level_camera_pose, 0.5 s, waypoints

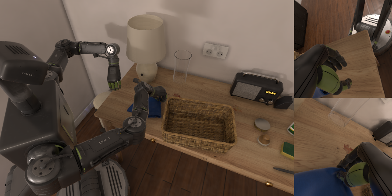R 58 828 759, 13 99 9, 80 -16 57, 0, tips 15 38 124, 21 55 127, 2 49 126, -13 47 122, -28 49 109. L -224 747 803, 1 99 17, 5 -17 98, 30, tips 15 -24 124, 21 -69 126, 4 -69 125, -13 -70 121, -27 -71 109. Camera 863, -2 73 68, 100 3 0
R514707440513599509580484557000t500500500i500500500m500500500r500500500l500500500 L444687451501599517505483598030t500500500i500500500m500500500r500500500l500500500

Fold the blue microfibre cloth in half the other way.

R516707441514599510580483557000t506540477i497472487m504488493l500501500
